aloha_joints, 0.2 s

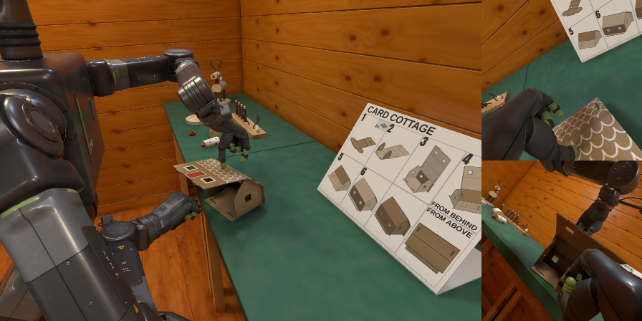R joints 28 40 -102 131 -64 -63 88, 257 15 37, 58 41 -71, 58 41 71, 0, tips 21 44 81, 17 47 124, 6 44 74, -10 40 66, -22 39 60. L joints 92 29 -96 123 57 -97 113, 401 75 140, -7 -3 -100, -95 -32 8, 34, tips 16 -12 125, 15 -78 125, 6 -44 74, -10 -40 66, -21 -39 60. Torso joints 295. Base. Camera 197 -636 503, 27 86 -44, 95 -32 -4
[1.613, 0.504, -1.684, 2.155, 0.991, -1.700, 1.969, 0.35, 0.016, -0.012, 0.125, 0.015, -0.078, 0.125, 0.006, -0.044, 0.074, -0.010, -0.040, 0.066, -0.021, -0.039, 0.060, 0.484, 0.692, -1.772, 2.280, -1.120, -1.104, 1.542, 0.00, 0.021, 0.044, 0.081, 0.017, 0.047, 0.124, 0.006, 0.044, 0.074, -0.010, 0.040, 0.066, -0.022, 0.039, 0.060, 0.295, 0.000, 0.000, 0.000]

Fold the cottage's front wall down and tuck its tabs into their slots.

[1.609, 0.501, -1.695, 2.160, 0.977, -1.702, 1.974, 0.34, 0.013, -0.014, 0.125, 0.015, -0.078, 0.125, 0.006, -0.044, 0.075, -0.010, -0.040, 0.066, -0.021, -0.039, 0.059, 0.483, 0.691, -1.772, 2.278, -1.121, -1.103, 1.543, 0.00, 0.021, 0.044, 0.081, 0.017, 0.047, 0.125, 0.006, 0.043, 0.075, -0.010, 0.040, 0.067, -0.022, 0.039, 0.060, 0.294, 0.000, 0.000, 0.000]
